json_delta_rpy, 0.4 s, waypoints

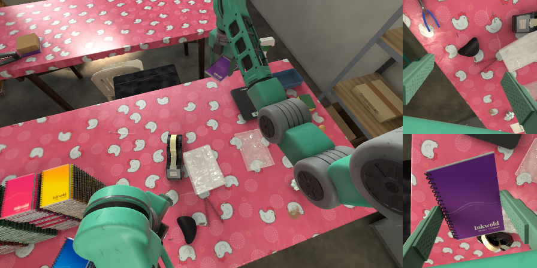R 408 -619 1055, 0 0 -100, -96 28 0, 86. L 330 -11 1090, 0 0 -100, 0 -100 0, 104. Base. Camera 227 -57 1601, 20 -41 -89, -90 -44 0

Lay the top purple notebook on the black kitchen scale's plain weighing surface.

{"right": {"position": {"x": -111.2, "y": -107.8, "z": -30.9}, "rotation": {"roll": 0.0, "pitch": 0.3, "yaw": -21.9}, "grip": 0.78}, "left": {"position": {"x": 0.0, "y": 0.0, "z": -0.1}, "rotation": {"roll": 0.1, "pitch": 0.0, "yaw": 0.0}}, "base": {"forward": 0.2, "left": 0.2, "turn_left": 0.0}}
